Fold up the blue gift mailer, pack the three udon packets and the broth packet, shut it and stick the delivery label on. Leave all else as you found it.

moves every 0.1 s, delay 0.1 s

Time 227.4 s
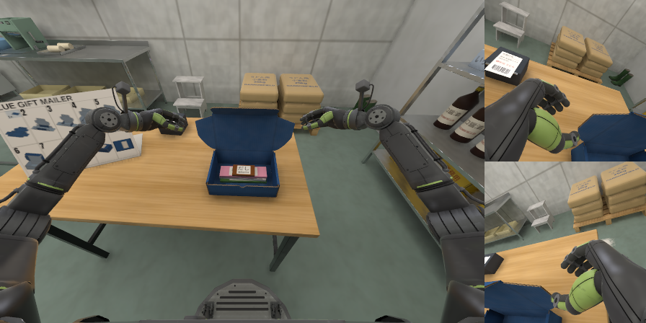C545 R557581382415552511520511597043t515518625i521576625m504576625r487576622l473579609e613579282 L443582381584552513522489403044t515482624i521423625m504424625r488423622l473421609e386578281 E500546

hold
R500499499
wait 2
R487499497501503500500t500504500i500499500m500499500r500497500l500497500 L519499506501503500500t500497500i500502500r500503500l500503500
R474499495502505500500t501511498i500495499m500497499r500494500l500493500 L536499512502505500500t501488498i500506499m500503500r500506500l500506500
R469500496t500506500i500496500m500495500l500495500 L540499509501504500500t500495500i500505500m500505500l500506500
R472499499t500509500i500491500m500489500r500490500l500491500e493501508 L532498502t500492500i500510500m500510500r500510500l500510500
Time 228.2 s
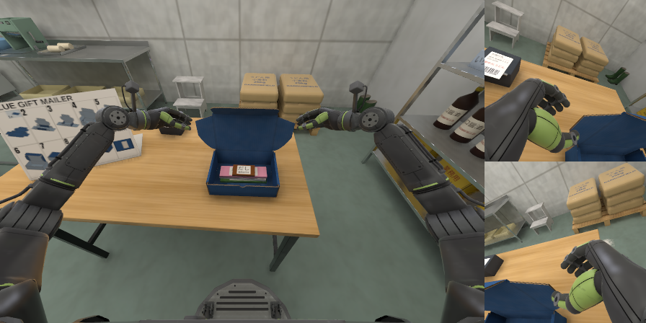C545 R551581381416552515524510597038t515522624i521574625m504575625r487574622l473576609e612580282 L451582384585552510518490402039t515479624i521426625m504425625r488426622l473424609e391579286 E500546

R482498499500501500500t499507501i500490501m500489501r500494500l500490500 L518498498t499493501i500510501m500511501r500506500l500505500
Rt500503500i500490500m500495500r500494500l500495500 L506498498t500498500i500501500m500501500l500504500
Rt500503500i500495500m500495500r500496500l500496500 Lt501483495i500508497m500504498r500505500l500505500
Rt501506498i500497499m500497499l500498500 Lt500497499i500504499m500503499
Rt501514496i500495498m500495498 Lt502483494i499512497m500508498
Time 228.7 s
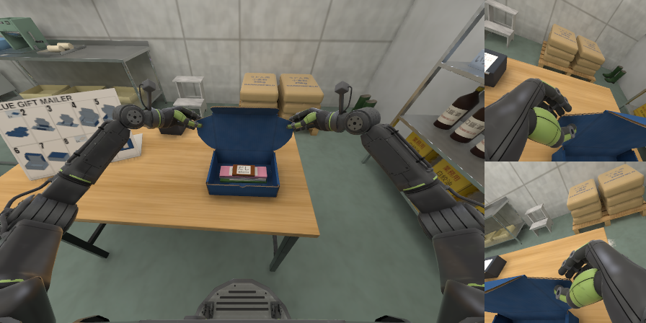C545 R544581381416552517525509596017t515530624i521562625m504564626r487564622l473566609e611580284 L459581384585552510517490402019t515468624i521435625m504434625r488435622l472433609e394580289 E500546

Rt500502499i500498499m500499499 Lt503475488i499516495m500510497
Rt500507498i500496499m500498499r500494500l500494500 Lt504470484i499517493m501509496
Rt501511496i500494498m500497499 Lt502482491i500513495m500505498r500504500l500504500
R499499499r500501500l500501500 Lt501489495i500511496m500505499r500506499l500505500
Rt502515494i500493498m500496499r501495498l500498500 Lt501490496r500505498
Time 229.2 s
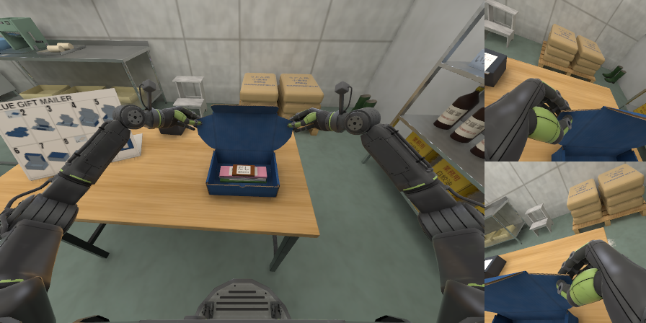C545 R544581381416552517525510596002t516540622i521556623m504559624r487558622l472559609e610580284 L459582384585552510517490402000t516455620i520443623m504441623r488439622l472438609e394580289 E500546

Rt504527485i499485494m501492497r501492497 Lt503477487i499518492m501508497r501507497
R500499498500501500500t504529483i499483492m501491496r501493497 L500499497500499500500t504474485i499518492
R498500493500507499500t505530482i499482491m501490496r501493497l500497500 L501499492500492501500t504471483i497520490m501509496r500504498l500502500
R496500486500515498500i500481491 L503499485500485501500i493520491r500503499l500503500
R493500481500519498500r501494498 L506499481501482502500
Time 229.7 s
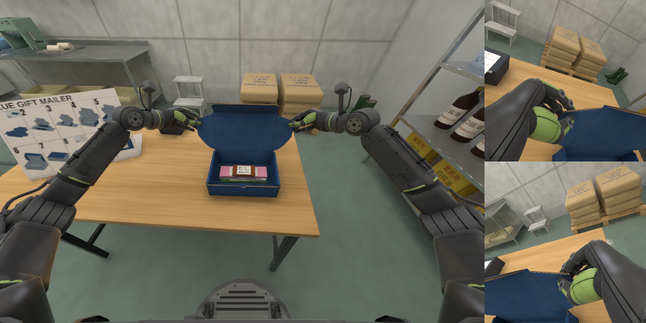C545 R543581380417552520529509595000t516544621i520555623m505556623r488558621l472557609e611580282 L459582383584552514522490403000t518456620i527445624m505443623r488442621l472442609e393580287 E500546

R490500481499521498500 L509499480500480502500i496521490m500510496
R486501483499522498500 L513500481500478502500
R481502484500523498500 L517500482500477501500i497522489r501506498
R477502485500523499500 L521501483500477501500e524514515
R475503487499523499500 L524501486500477502500e532513522
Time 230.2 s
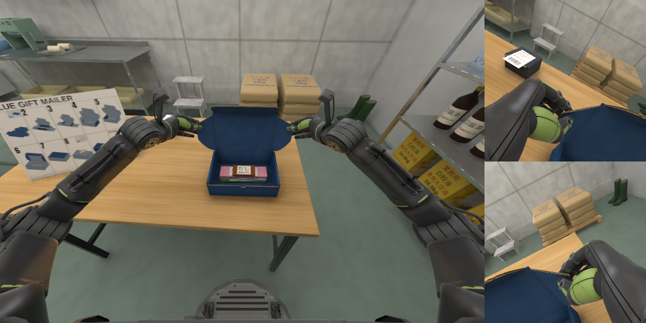C545 R540580373434555551564506577000t516544621i520555624m505556624r488556621l472556609e608586283 L462581376570555546558494419000t517455620i522444625m505443624r488443621l472445609e393584285 E500546

R474504491499522499500i499480490r500498500 L525502489500478502500i498523488m500508496r500501500e539512525
R474504494499521498500 L525503491500480501500e542510525
R475506495500519498500t503531482i499479490m500493497r500498499 L524505492501482501500m500507497r500503499e540508521
R477507494503516498500 L521507491503485501500
R484510488507509498500 L514509486507491501500
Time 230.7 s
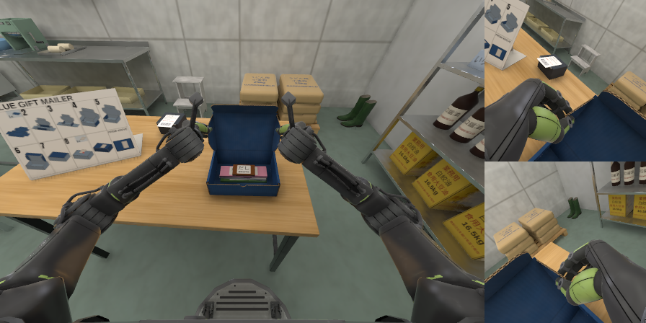C545 R531579369462555575590503544000t519542621i522556624m505554623r488552620l472556609e587591296 L471580371544554571586498449000t518457621i522443625m504445623r488446621l472445609e411589296 E500546

R490514482510502497500 L508513481510498502500
R494517480511498496500 L505516479511501502500
R495519481511498496500t500532481 L505517480511502502500
R495522483511498496500e504523477 L504520482512501502500
R495524484511499496500e502527473 L503522483512501502500t501469481m500505497r500501500
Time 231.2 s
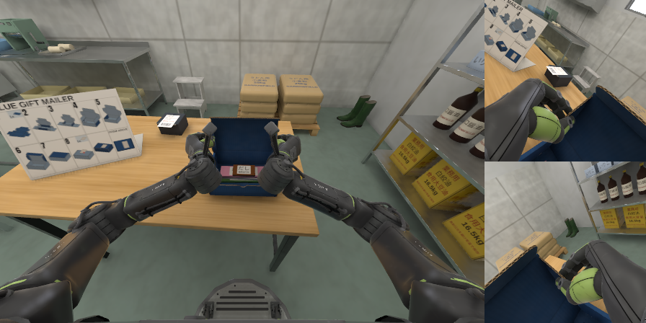C545 R528583360472539588594491534000t518543622i520557624m505555624r488551619l472556609e585597293 L473584363535540585590509458000t519457621i522443625m504445624r488449620l472445609e412597292 E500546

R497526484511499496500t503532481i500479491m500492496e502527470 L502524483512501503500e494521475
R497527486512499496500e503524469 L501524485513501503500e496521474
R497528488513499496500e501522469 L502525487513500503500e496516478
R497525489512499496500e500519472 L502523489512500502500e498510484
R497518493506499497500 L503516493507500502500
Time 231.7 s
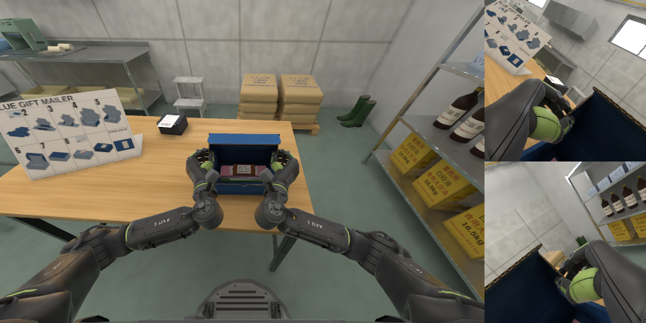C545 R528593351476517595593477528000t520543622i522557625m504553623r488551619l472556609e586610277 L472594353532518593591523464000t518457621i522443624m504446623r488450619l472445609e409606280 E500546

L503507498502501501500
Rt500531480i497477489m500494497
hold
Rt499524487i498482492m500496498 L503502501
Rt499509497i498494498m500499500 Li498525488m501504499r500501500
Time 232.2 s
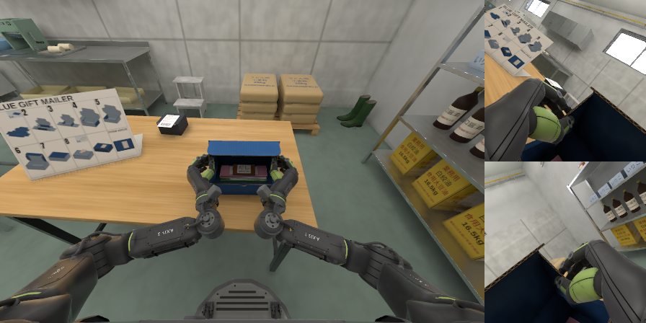C545 R528596349477511597593474526000t521543622i523558625m504553623r488551619l472556609e586613273 L472597351531511594591526467000t518457621i522443624m504446623r488450619l472445609e409608277 E500546

Rt499499500i499501500m500502500r500501500l500501500
Rt499497500i499503500m500504500r500504500l500504500
Rt499495499i500504500m500506500r500506500l500506500
R499501501t497480501i500515500m500516502r500516502l500514500
Rt496481502i500517500m500516502
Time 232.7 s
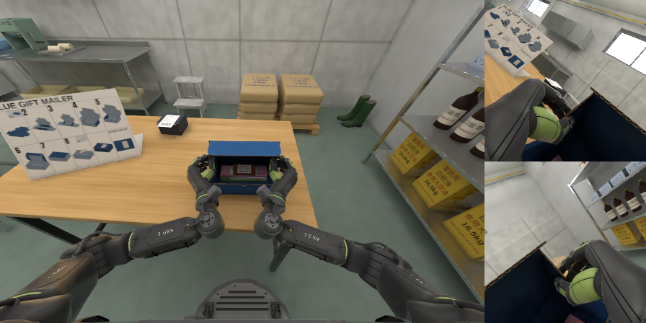C545 R528597349475512596593474527004t520540622i522562625m504556623r488555619l473559609e586613273 L472597351531511594591526467000t517457621i520443624m505445624r488451619l472445609e409608277 E500546

Rt496486502i499516499r499512502l500510500
Ri498505500m500505501r499508501l500507500
Ri499496500
R501499498t499498500m500502500r500504500l500504500
R501498491e499506490 Lt501469482r500501500
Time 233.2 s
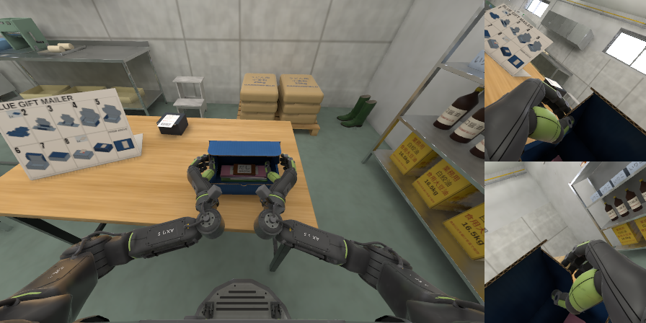C545 R527597349475513596592473527039t516521624i521578625m504573625r487572622l473575610e586613273 L472597351532511594591526467000t517457621i520443624m505445624r488451619l472445609e409608277 E500546

R501497481t499497500i500499500m500502500r500502500l500502500e498511482
R501495472e500510480
R503494469501499498500i500501500m500502500r500502500l500502500e505507479
R508491481500493490500e524494485
R513488498500486481500t500498500i500502500m500502500r500502500e545476495
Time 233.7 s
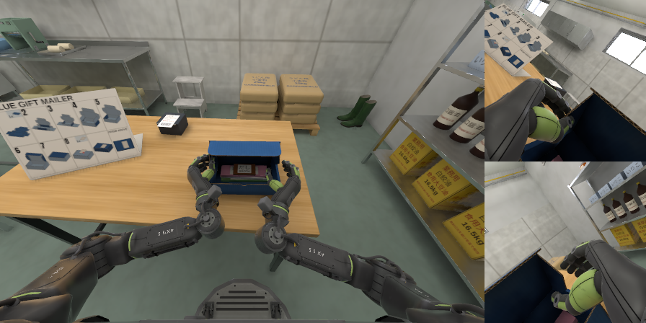C545 R528595339475513596592472528041t515518624i521575625m504575625r487575622l473578610e587617264 L472597351532511594590526467000t517457622i520443625m505445624r488451619l472445609e409608277 E500546

R517486519500481474500e559457505
R520486532499477469500t500498500i500502500m500502500r500502500l500502500e564440508
R525484530499476467500e564428499
R530483520499476466500t500498500i500502500m500502500r500502500l500502500
R528483506499476466500
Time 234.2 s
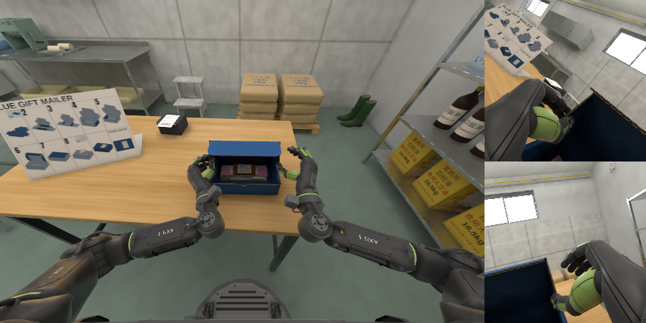C545 R536590347453532583553435555046t515516624i521577625m504578625r487578622l473580610e616592264 L472597351532511594590526467000t517457622i520443625m505445624r488451619l472445609e409608277 E500546

R524483496499476467500t500498500i500502500m500502500r500502500l500502500
R516484490499476468500
R509486488498478469500t500497500i500504500m500503500r500503500l500503500 Li499525487m500504498r500499501
R501486491497484476500t500496500m500503500r500503500l500503500
R495486497497491485500r500503500
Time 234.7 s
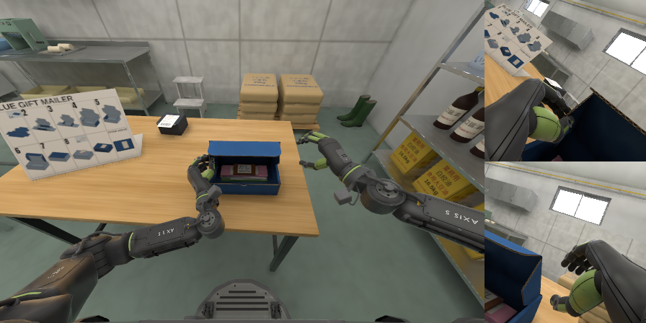C545 R547584344452564560481425564051t515514624i521580625m504580625r487580622l473583610e632561251 L472597351532511594590526467000t517457622i521443625m505445624r488451620l472445609e409608277 E500546

R492488501496495489500 Lt501469481m500503499r500498500
R492489502495497489500
R491488502495497489500t500498500i500502500m500502500r500502500l500502500e497482515 Le499500500
R480482502490502490500t500494500i500506500m500506500r500506500l500506499 Lr500502499
R465474502484509490500l500505499
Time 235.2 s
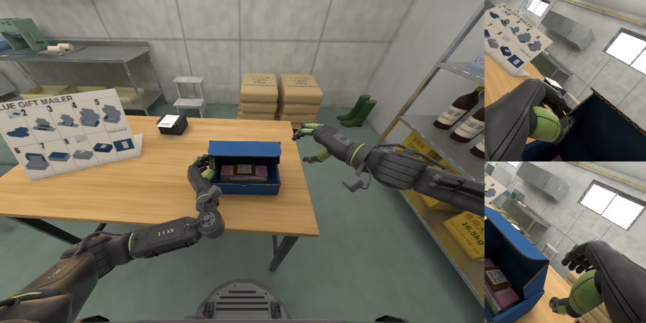C545 R544578344463578550457438565057t515510624i521583625m504583625r487584622l473586610e632551256 L472597351532511594591526467000t517457622i521443625m505445624r488449620l472445609e409608277 E500546

R455470500479513490500t501498500i500502500m500503500r500502500l500501500
R449472503478515489500t501493500i500507500m500507500r500507500l500505498e449455574
R444476508478515489500e433449571
R439483513478514490500t500492500i500508500m500507500r500507500l500506497e421455562
R434495521479513492500t500494500i500506500m500506500r500506500l499506498e414469552
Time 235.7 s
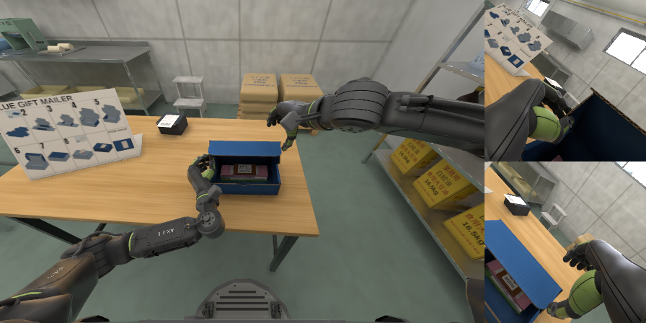C545 R522566345489597523466475590076t515501624i521593625m504593625r487593622l473593608e610531290 L472597351532511594591526467000t517457622i521443625m505446624r488451619l472445609e409608277 E500546

R434506526480511494500t500493500i500507500m500507500r500507500l499507497
R442509526483509496500
R457507519488507498500
R479504509
R496501502
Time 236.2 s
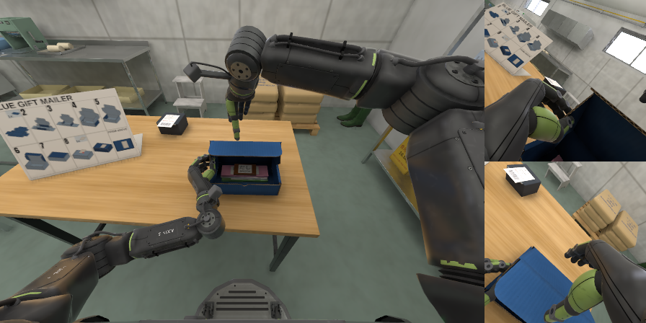C545 R492568356502599490484510598094t515492624i521601625m504601625r487602622l472601604e569524310 L473597351532511594590526466000t517457622i521443624m505446624r488451619l472445609e410608277 E500546

hold
hold
R500499500500500500500
R500500500
R502509499
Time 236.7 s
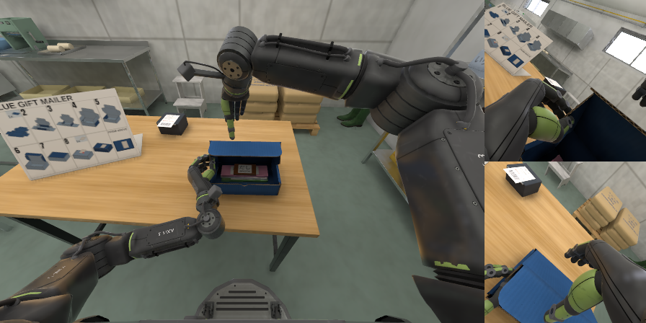C545 R491568357502599490485511598094t515492624i521601625m504601625r487602622l472601604e566524310 L472597351532511594590526466000t517457622i521443624m505446624r488451619l472445609e409608277 E500546

R505520498
R504524497
R502521496e503508502
R501513497e502501500
R501504498500501500500
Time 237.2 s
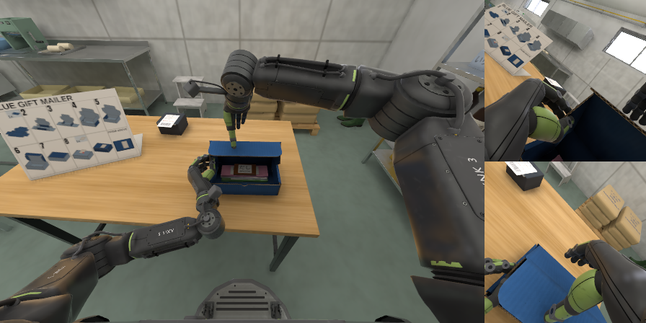C545 R492577356502599489484511598094t515492624i521601625m504601625r487602622l472601604e568528311 L472597351532511594590526466000t517457622i521443624m505446624r488451619l472445609e409608277 E500546

hold
hold
R500499499
hold
hold
R501499499 Lt500469481i498525487m500502500r500501500
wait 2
R501499499 Lt500473484i499522489r500499501
Lt499488495i499509497m500501500r500499500
Lt500501500i501499500m500499500l500499500
Lt500503500i502497500m500497500r500497500l500497500
